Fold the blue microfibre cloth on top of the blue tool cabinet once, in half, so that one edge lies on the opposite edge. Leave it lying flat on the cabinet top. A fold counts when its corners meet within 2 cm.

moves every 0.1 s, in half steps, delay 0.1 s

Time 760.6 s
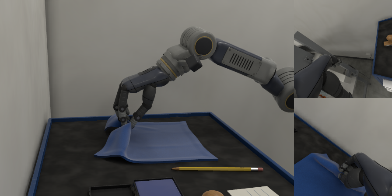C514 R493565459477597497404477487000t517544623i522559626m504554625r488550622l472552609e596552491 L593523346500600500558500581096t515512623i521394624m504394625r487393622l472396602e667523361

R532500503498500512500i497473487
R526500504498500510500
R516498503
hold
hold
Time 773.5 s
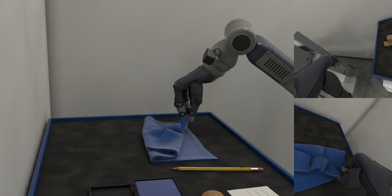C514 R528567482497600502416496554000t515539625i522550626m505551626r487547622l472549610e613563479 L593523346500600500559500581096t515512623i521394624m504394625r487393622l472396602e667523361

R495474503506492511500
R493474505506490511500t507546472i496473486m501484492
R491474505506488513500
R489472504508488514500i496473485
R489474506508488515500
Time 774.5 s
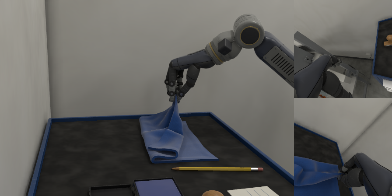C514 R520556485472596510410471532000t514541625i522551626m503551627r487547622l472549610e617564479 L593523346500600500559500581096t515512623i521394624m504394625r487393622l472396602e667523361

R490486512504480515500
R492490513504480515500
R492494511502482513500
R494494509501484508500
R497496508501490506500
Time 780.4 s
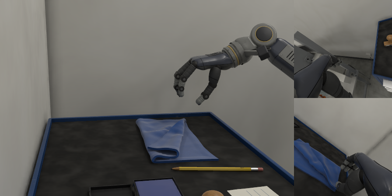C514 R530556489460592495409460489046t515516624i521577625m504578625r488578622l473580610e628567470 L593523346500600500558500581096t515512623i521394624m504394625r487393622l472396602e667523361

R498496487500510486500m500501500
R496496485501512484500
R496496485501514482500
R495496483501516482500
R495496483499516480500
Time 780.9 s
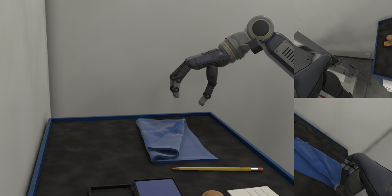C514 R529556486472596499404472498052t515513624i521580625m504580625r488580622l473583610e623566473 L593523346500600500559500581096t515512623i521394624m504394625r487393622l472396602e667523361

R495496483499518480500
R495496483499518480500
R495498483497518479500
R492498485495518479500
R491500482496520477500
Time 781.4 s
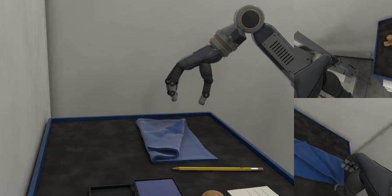C514 R528556481491600501402491515052t515513624i521580625m504580625r488580622l473583610e611563475 L593523346500600500559500581096t515512623i521394624m504394625r487393622l472396602e667523361

R491502482496520477500
R491506480495520479500
R491508482493520481500
R492510485493518483500
R496512489494516485500
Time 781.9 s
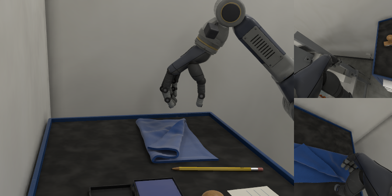C514 R525558476513599494407514535052t515513624i521580625m504580625r488580622l473583610e597557475 L593523346500600500559500581096t515512623i521394624m504394625r487393622l472396602e667523361

R497514493496512489500
R498516498495510491500
R500516500497508493500
R502518500499504496500
R502518498498502498500
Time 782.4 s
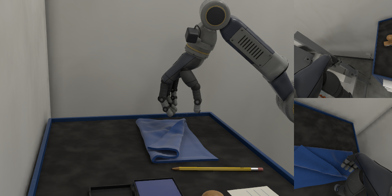C514 R524562474522597489413524544052t515513624i521580625m504580625r488580622l473583610e595556474 L593523346500600500559500581096t515512623i521394624m504394625r487393622l472396602e667523361

R502514498498502500500
hold
hold
R504498503500500500500
hold
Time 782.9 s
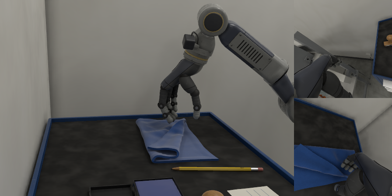C514 R524565474522597488414525544052t515513624i521580625m504580625r488580622l473583610e596557473 L593523346500600500559500581096t515512623i521394624m504394625r487393622l472396602e667523361

hold
R504502499
R504508499e503502507
R506510499
R509510497
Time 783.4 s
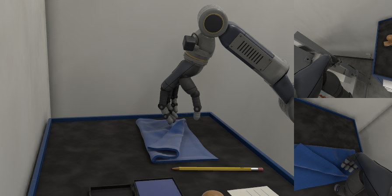C514 R524566474522597488414525544052t515513624i521580625m504580625r488580622l473583610e597557474 L593523346500600500559500581096t515512623i521394624m504394625r487393622l472396602e667523361

R507508493
R508504489
R509502483500500498500
R510502479
R506502479
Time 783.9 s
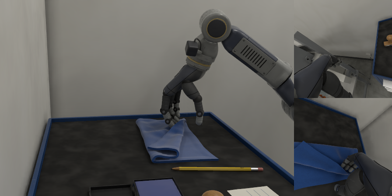C514 R526568471523597488414526544052t515513624i521580625m504580625r488580622l473583610e598558473 L593523346500600500559500581096t515512623i521394624m504394625r487393622l472396602e667523361

R501502480
R499500480
R498498477
R498498477
R497498479
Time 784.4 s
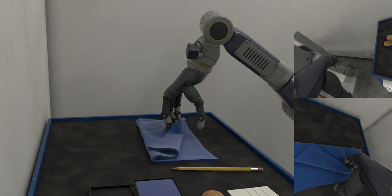C514 R525569465523597488414526544052t515513624i521580625m504580625r488580622l473583610e598558471 L593523346500600500559500581096t515512623i521394624m504394625r487393622l472396602e667523361

R495498483
R494498485
R494496487
R496496487
R498498489
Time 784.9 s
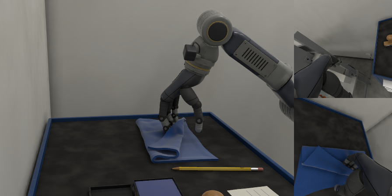C514 R523569460523596488414526544052t515513624i521580625m504580625r488580622l473583610e596557470 L593523346500600500559500581096t515512623i521394624m504394625r487393622l472396602e667523361

R499498494
R500498498
hold
R502498500
hold
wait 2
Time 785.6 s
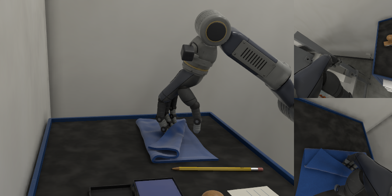C514 R522569459523597488414526544052t515513624i521580625m504580625r488580622l473583610e595557469 L593523346500600500559500581096t515512623i521394624m504394625r487393622l472396602e667523361

R503498496
R502498490
R500498486
R499498484500500502500
R497496483
R495496481
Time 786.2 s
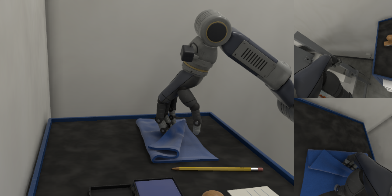C514 R522569455523597488414526544052t515513624i521580625m504580625r488580622l473583610e594556468 L593523346500600500559500581096t515512623i521394624m504394625r487393622l472396602e667523361

R494496479
R496496477
R496498477
R494496477
R494494477
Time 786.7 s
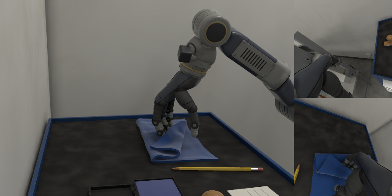C514 R519568450523597488414526544052t515513624i521580625m504580625r488580622l473583610e592555466 L593523346500600500559500581096t515512623i521394624m504394625r487393622l472396602e667523361

R495494479
R495494479
R495494481
R495494481
R497494483
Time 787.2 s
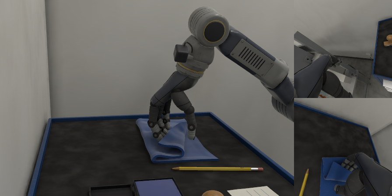C514 R517567444523597488414526544052t515513624i521580625m504580625r488580622l473583610e590553464 L593523346500600500559500581096t515512623i521394624m504394625r487393622l472396602e667523361

R498494487
R499494492
R501496494
hold
hold
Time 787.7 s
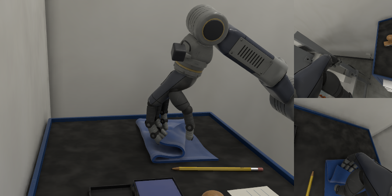C514 R516566440523597488414526544052t515513624i521580625m504580625r488580622l473583610e588551462 L593523346500600500559500581096t515512623i521394624m504394625r487393622l472396602e667523361

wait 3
R501498508
R499498516
R501496520
R504496523
R509498528
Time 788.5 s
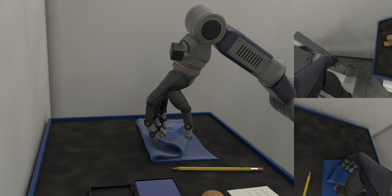C514 R515566443523597488414526544052t515513624i521580625m504580625r488580622l473583610e588552463 L593523346500600500559500581096t515512623i521394624m504394625r487393622l472396602e667523361

R513498531
R519498532
R523500532e515510519
R521502532
R517500533
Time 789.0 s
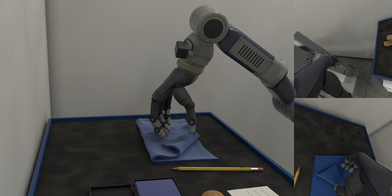C514 R519567452522597488414526544052t515513624i521580625m504580625r488580622l473583610e592554468 L593523346500600500559500581096t515512623i521394624m504394625r487393622l472396602e667523361

R515500533
R515498531
R513498529
R512498524
R510498522
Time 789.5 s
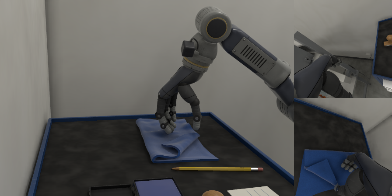C514 R522567460523597488414526544052t515513624i521580625m504580625r488580622l473583610e595556470 L593523346500600500559500581096t515512623i521394624m504394625r487393622l472396602e667523361

R509498518
R507498509
hold
hold
R508498501t500505500i500496500m500496500r500496500l500498500
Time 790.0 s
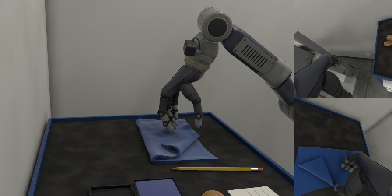C514 R524567463523597488414526544052t515513624i521580625m504580625r488580622l473583610e596557471 L593523346500600500559500581096t515512623i521394624m504394625r487393622l472396602e667523361

R514498500t500506500i500495500m500495500r500495500l500497500
R518500499m500495500r500495500l500497500
R518500499t500501500i500500501m500500501r500496500l500495500
R521500497t501511499i500495500m500498500r500498500
R521500495t500502500i500498500l500499500
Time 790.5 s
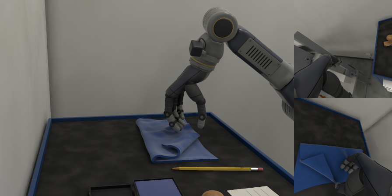C514 R528567463523597488414526544040t515520624i521575626m504576626r488574622l473577610e599558471 L593523346500600500559500581096t515512623i521394624m504394625r487393622l472396602e667523361

R519500493t501509499i500494499m500495499l500499500
R518500491t500496500i500501500m500499500
R516502489i500501500
R513504486
R511504484
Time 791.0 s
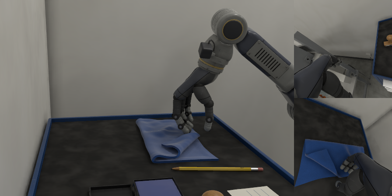C514 R531568460522597488414526544037t515521624i521573625m504573625r488574622l473576610e601560470 L593523346500600500559500581096t515512623i521394624m504394625r487393622l472396602e667523361

R509504481
R506502479
R498502477
R492500478
R489498480
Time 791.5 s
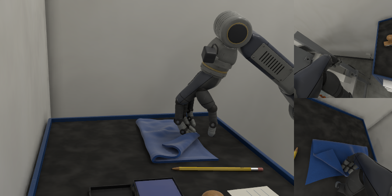C514 R531569454523597488414526544038t515520624i521573625m504573625r488574622l473576610e601560468 L593523346500600500558500581096t515512623i521394624m504394625r487393622l472396602e667523361

R491496480
R493496483
R493498483
R493498483
R494498485
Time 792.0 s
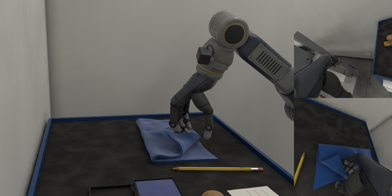C514 R528569449523597488414526544038t515520624i521573625m504573625r488574622l473576610e599558467 L593523346500600500559500581096t515512623i521394624m504394625r487393622l472396602e667523361

R494496485
R496498487
R496498487
R498498489
R497496491
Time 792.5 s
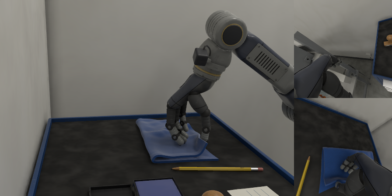C514 R526569445523597488414526544038t515520624i521573625m504573625r488574622l473576610e597557465 L593523346500600500559500581096t515512623i521394624m504394625r487393622l472396602e667523361

hold
hold
hold
hold
R511500498
R517500495
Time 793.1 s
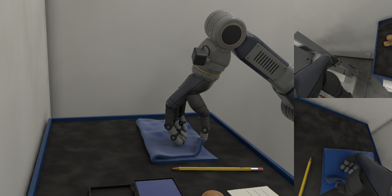C514 R526569444523597488414526544038t515520624i521573625m504573625r488574622l473576610e596557465 L593523346500600500559500581096t515512623i521394624m504394625r487393622l472396602e667523361

R521498494
R526498492
R530498491e511506504
R534498492
R534496492
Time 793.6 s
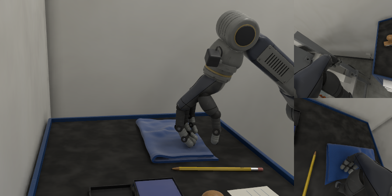C514 R532569442522597488414525544038t515520624i521573625m504573625r488574622l473576610e599559465 L593523346500600500559500581096t515512623i521394624m504394625r487393622l472396602e667523361

R535496488502498502500
R534492490503496505500
R534492494503494507500
R529488497503492509500
R527486498504490511500
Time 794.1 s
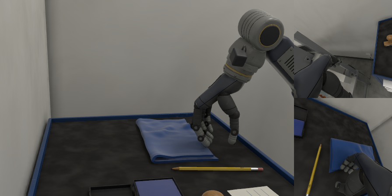C514 R541567440518598491411520541038t515520624i521573625m504573625r488574622l473576610e606562465 L593523346500600500559500581096t515512623i521394624m504394625r487393622l472396602e667523361

R520484499506490511500
R514482502504492511500
R511482506504492511500
R509480508504490513500
R507480507504490513500
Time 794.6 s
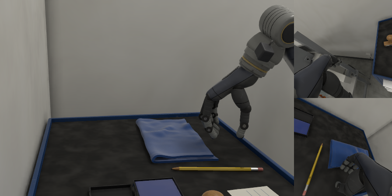C514 R544563441507600497406508534038t515520624i521573625m504573625r488574622l473576610e611563466 L593523346500600500559500581096t515512623i521394624m504394625r487393622l472396602e667523361

R507482509504492511500
R505484509505494509500
R505486507503494509500
R503492505
R504496503
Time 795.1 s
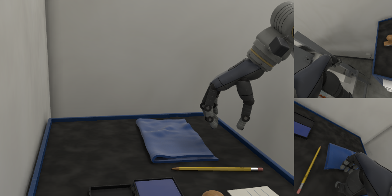C514 R544560443500600500404500528038t515520624i521573625m504573625r488574622l473576610e613564467 L593523346500600500559500581096t515512623i521394624m504394625r487393622l472396602e667523361

hold
hold
R507492507500496500500t500495500i500505500m500505500r500505500l500505500
R509484516500492502500t500487500i500513500m500513500r500513500l500513500
R512478524500488502500t500479500i500521500m500521500r500521500l500519497
R513474529502486502500t500475500i500521501m500525500r500520500l500519494
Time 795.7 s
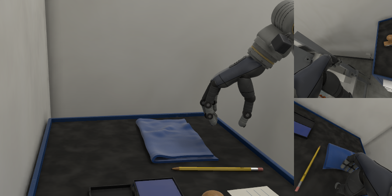C514 R545557445499600499403499524055t515512624i521582625m504582625r488583622l472587610e614564468 L593523346500600500559500581096t515512623i521394624m504394625r487393622l472396602e667523361

R515472533501482504500t500480499i500519499m500520500r500517500l500514494
R514470537499480504500
R511470540500480502500r500507499l499505497
R509472544502480502500
R510472546501480504500i500501500
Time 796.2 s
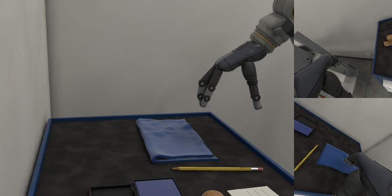C514 R547551453497600500400497509096t515488623i521605624m504606626r488604622l472603603e614564470 L593523346500600500559500581096t515512623i521394624m504394625r487393622l472396602e667523361

R513472545499480504500r500501500
R511476544500480502500l500499501
R509478544500480502500
R509482544500482502500l501500500e486494524
R507486540500484502500
